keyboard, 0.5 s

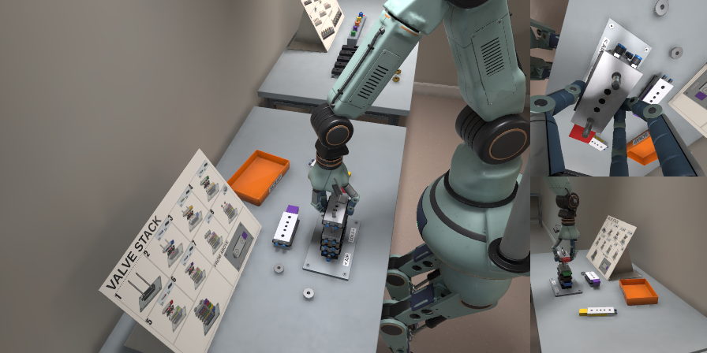R 110 743 671, 0 100 0, -95 0 32, 32, tips 0 -59 146, 5 5 146, -5 5 146. Base. Camera 887, -4 68 73, 100 6 0

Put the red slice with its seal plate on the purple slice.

> a7 r73 w2 z4
